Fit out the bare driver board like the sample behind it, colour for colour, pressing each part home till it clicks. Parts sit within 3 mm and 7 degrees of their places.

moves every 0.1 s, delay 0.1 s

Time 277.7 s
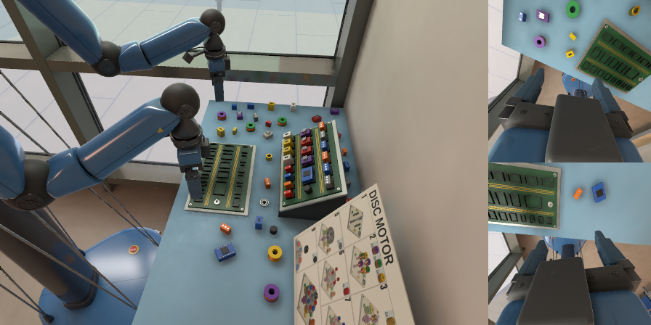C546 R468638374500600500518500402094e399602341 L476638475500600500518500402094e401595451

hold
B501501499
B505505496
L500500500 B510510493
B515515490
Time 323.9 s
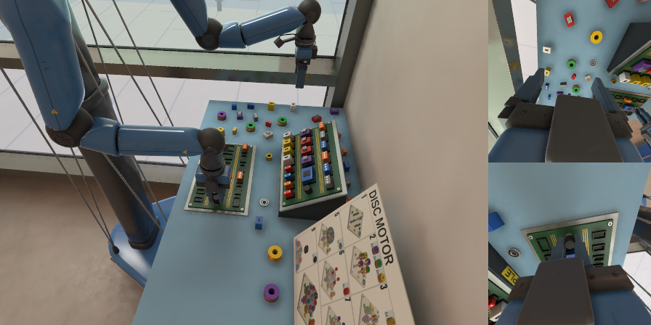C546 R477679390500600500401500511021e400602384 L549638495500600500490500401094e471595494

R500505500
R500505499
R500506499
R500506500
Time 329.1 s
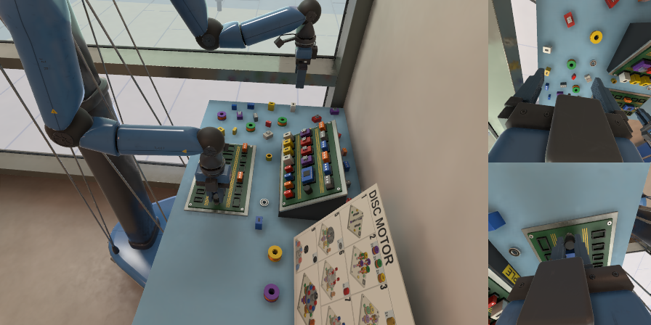C546 R477678390500600500401500511021e400602384 L549638495500600500490500401094e471595494

R499497500
hold
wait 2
R501500500
R502501499
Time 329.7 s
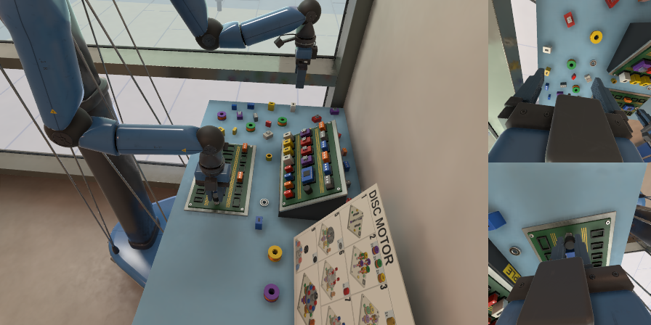C546 R477677390500600500401500511021e399602384 L549638495500600500490500401094e471595494

R501502499
R500502500
R500502500
R500503500
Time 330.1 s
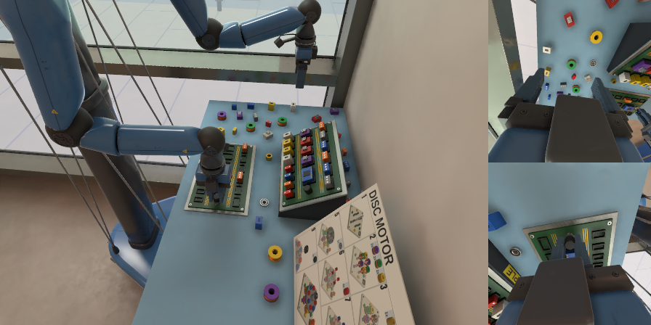C546 R478678390500600500401500511021e400602384 L549638495500600500490500401094e471595494

R501503499
R501504499
R501504499
R501504499
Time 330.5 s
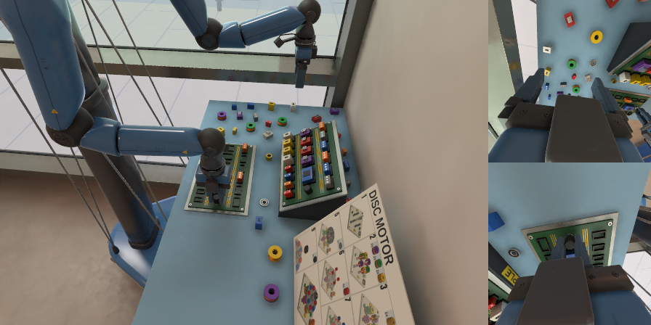C546 R477679390500600500401500511021e400602384 L549638495500600500490500401094e471595494

R501504499
R501505500
R501505499
R501506499
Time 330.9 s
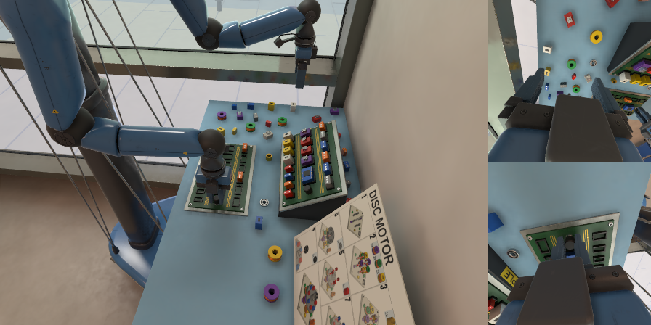C546 R477680390499600500401499511021e400602384 L549638495500600500490500401094e471595494

R501506499
R501505500
R501505500
hold
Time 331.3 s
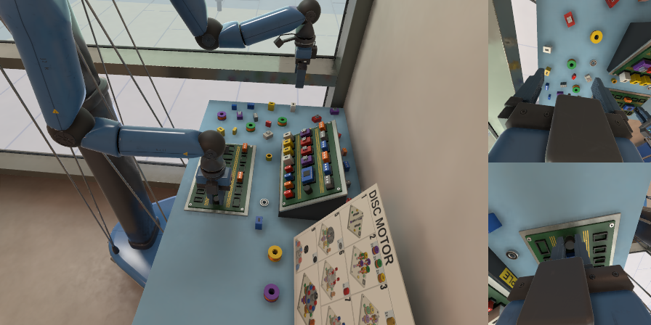C546 R477681390500600499401500511021e401602384 L549638495500600500490500401094e471595494

hold
R501504499
R501503499
R501502499
R501501499
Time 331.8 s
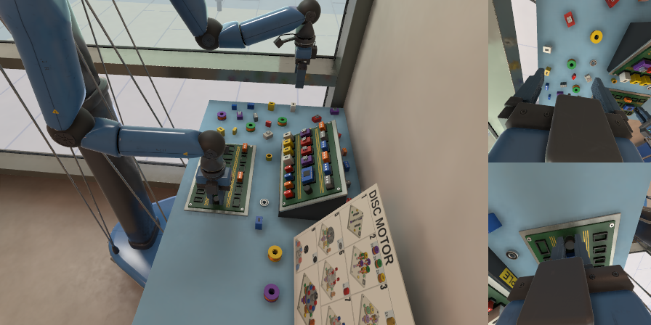C546 R477681390500600500401500511021e401602384 L549638495500600500490500401094e471595494

R501500499
R501499499
R501498499
R502497499
hold
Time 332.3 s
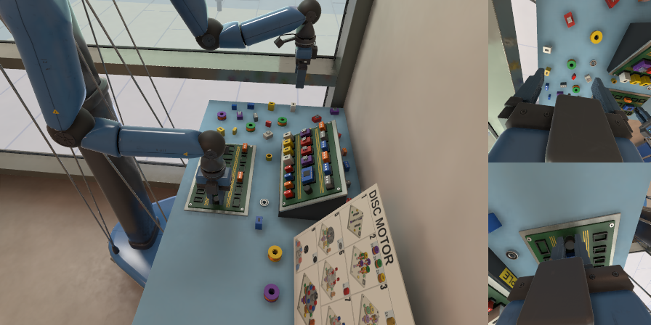C546 R477681390499600500401499511021e400602384 L549638495500600500490500401094e471595494

hold
hold
hold
R501497500
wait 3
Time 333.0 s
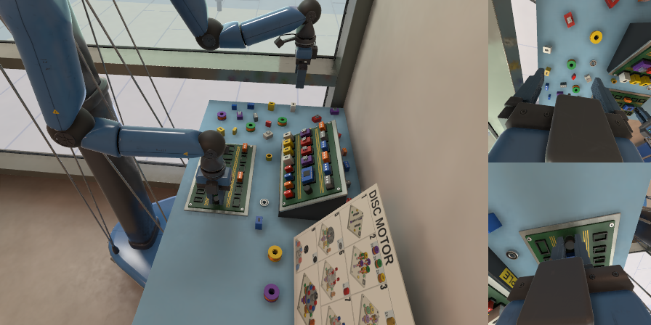C546 R477681390499600500401499511021e400602384 L549638495500600500490500401094e471595494

R501497500
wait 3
R500498500
R500499500
R500500500
hold
R500501500
hold
hold
R500499500
R500497500
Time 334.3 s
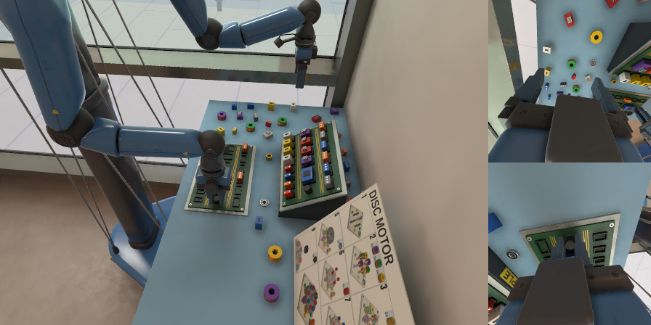C546 R477681390500600500401500511021e400602384 L549638495500600500490500401094e471595494

R500496500
R501494500
R501493500
R501492500
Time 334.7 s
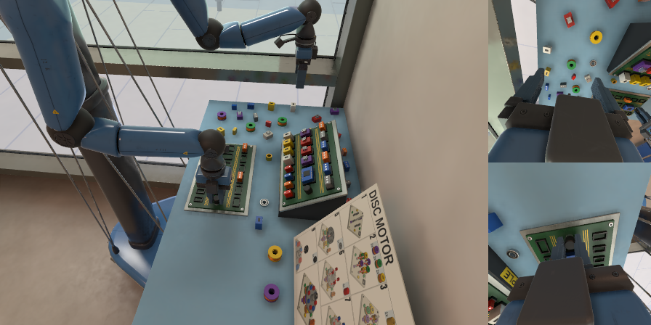C546 R477680390499600500401499511021e400602384 L549638495500600500490500401094e471595494

R500493500
R500495500
hold
hold
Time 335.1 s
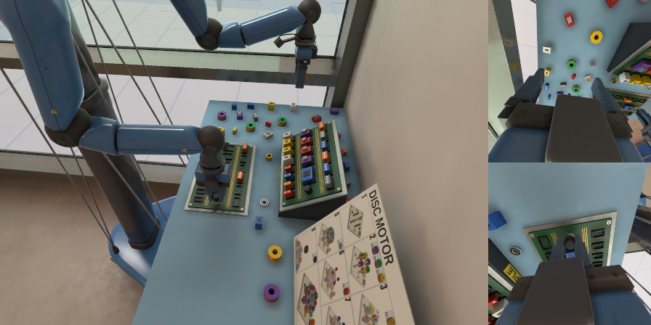C546 R477677390500600500401500511021e400602384 L549638495500600500490500401094e471595494

hold
hold
hold
hold
R500501499
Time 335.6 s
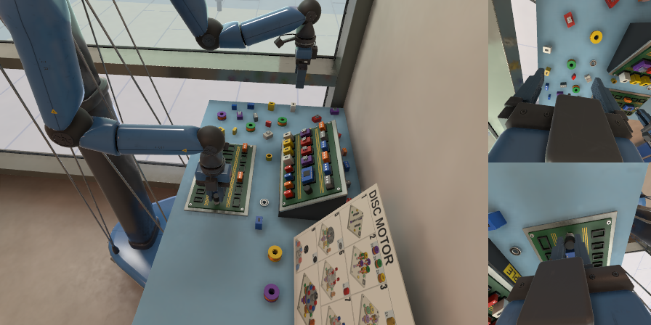C546 R477677390500600500401500511021e400602384 L549638495500600500490500401094e471595494

R500502499
R500503500
R500503500
R499502500
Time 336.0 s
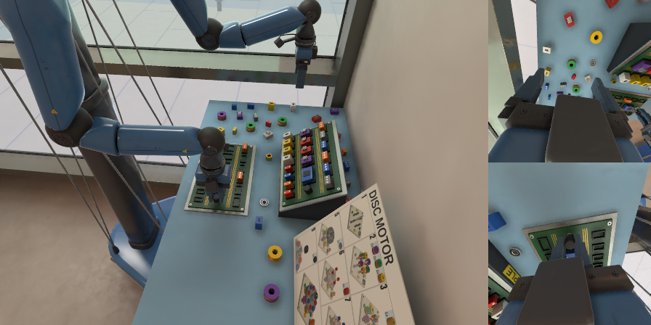C546 R477678390500600500401500511021e400602384 L549638495500600500490500401094e471595494

R499503500
R499504500
R499504500
R500504500
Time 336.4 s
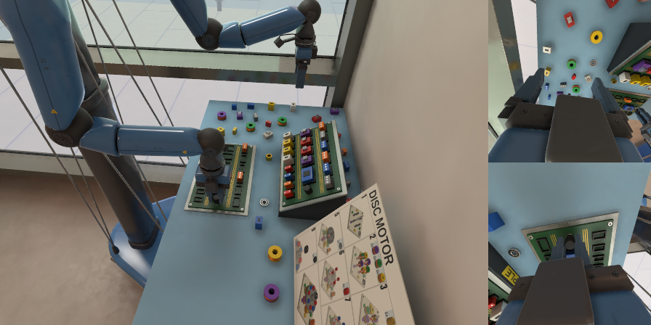C546 R477679390500600500401500511021e400602384 L549638495500600500490500401094e471595494

R500504500
R500505500
R500506500
R500506500
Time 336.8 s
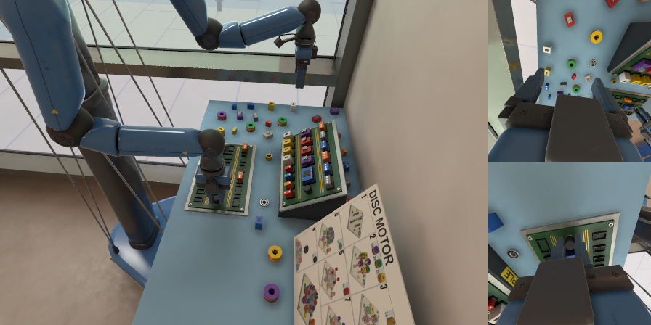C546 R477680390500600500401500511021e400602384 L549638495500600500490500401094e471595494

R499505500
R499505500
hold
hold
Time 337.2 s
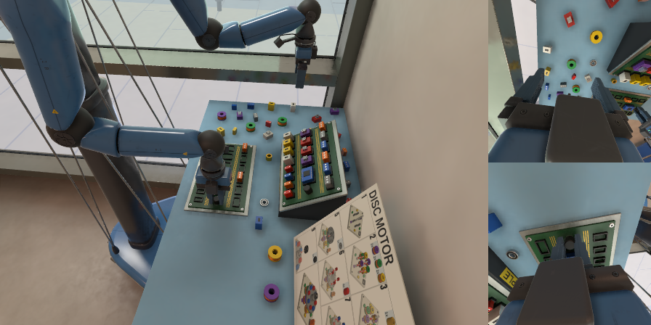C546 R477681390500600499401500511021e400602384 L549638495500600500490500401094e471595494

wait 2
R499503500
R499502500
R499501500
R500500500
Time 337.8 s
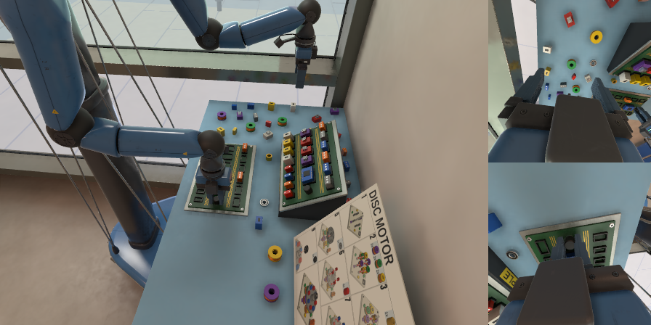C546 R477681390500600499401500511021e400602384 L549638495500600500490500401094e471595494

R500499500
hold
hold
R500499500500500500514
R500499500500500500509
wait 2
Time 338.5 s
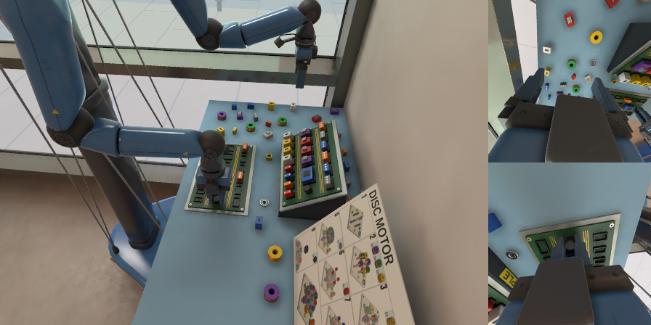C546 R477681390500600500401500511021e400602384 L549638495500600500490500401094e471595494

hold
hold
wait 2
R499495500 L500500504500500500460
R499489500 L500500509500500500460
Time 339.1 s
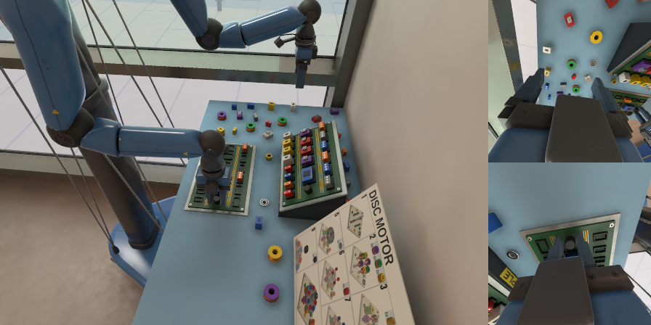C546 R477681390500600500401500511030e400602384 L549638495500600500489500401094e471595494

R500484500 L501502514500500500460
R500481500 L502505518
R499476498 L502509521500500500460
R497472495 L502513521500500500465
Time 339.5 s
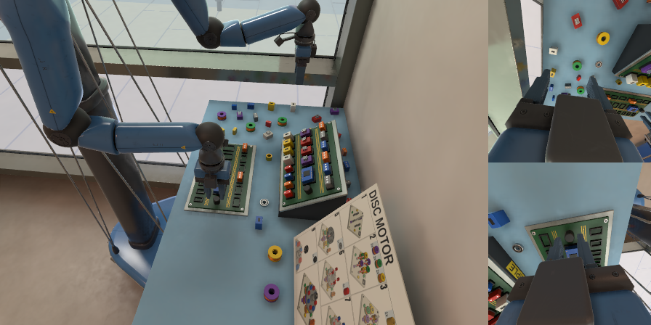C546 R477673390500600500401500511030e399602384 L550640502500600500490500401066e471595496

R492470489 L502520521
R488470483 L501526519
R484472477500500500500 L500531515
R482475474 L500533512
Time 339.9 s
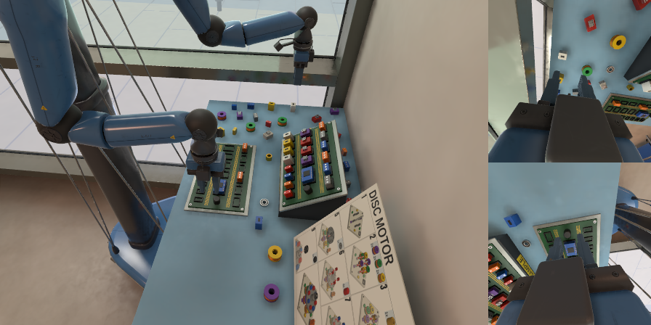C546 R473660384500600500401500511030e394601386 L551650511499600500489500401038e472594499

R481479471 L500533508500499499500
R480482469 L500532506
R481484470 L500530504
R485486475 L500528502
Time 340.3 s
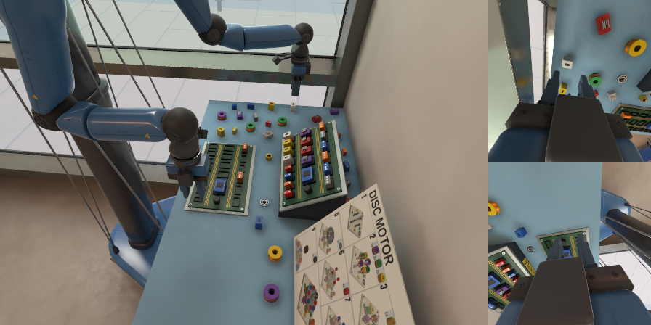C546 R465651371500600500401500511030e389599394 L551665514500600499490499400038e473594500

R491492485 L500525502
L501520502
L501511501
hold
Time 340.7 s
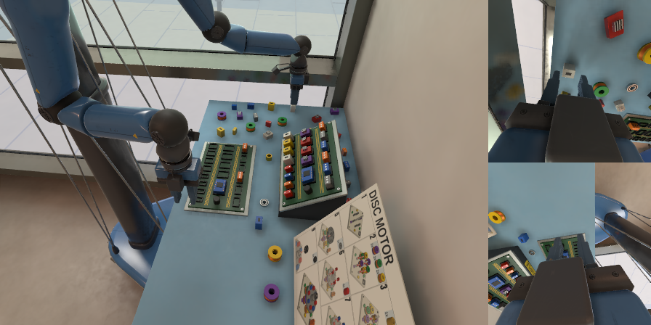C546 R462648366500600500401500511030e390598400 L551675515500600500490500400038e476592501

hold
hold
hold
hold
L500503500
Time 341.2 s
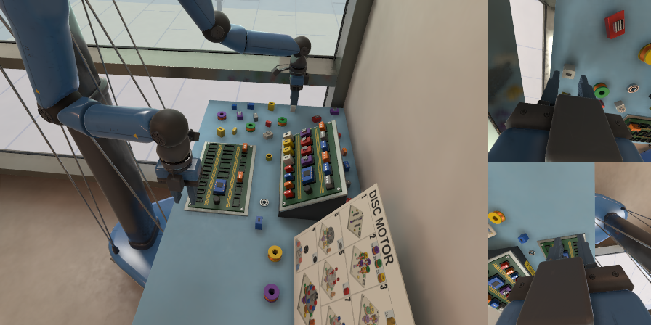C546 R462648366500600500401500511030e390598400 L551675515500600500490500400038e476592501

L500506501
L500509501
L500510501
L500510501
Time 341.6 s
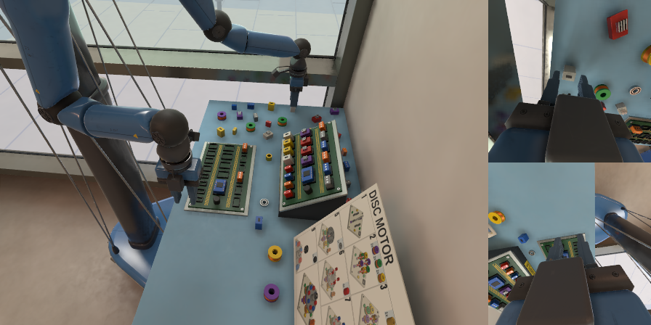C546 R462648366500600500401500511030e390598400 L551677516500600500490500400038e477591502

L500510501
L500509500
L501506500
L500503500
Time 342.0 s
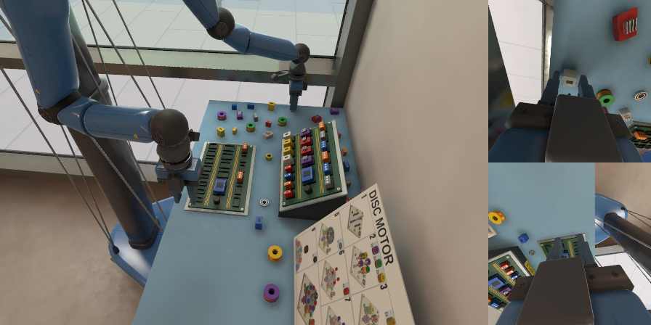C546 R462648366500600500401500511030e390598400 L551682516500600500490500400038e479590502

hold
hold
hold
L500500500500500500462
hold
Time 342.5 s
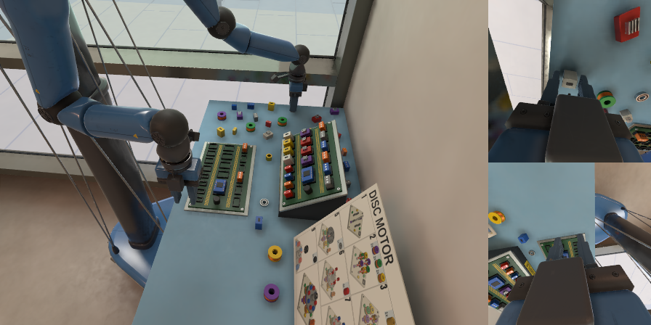C546 R462648366500600500401500511030e390598400 L551683516500600500490500400038e480589502

hold
hold
hold
hold
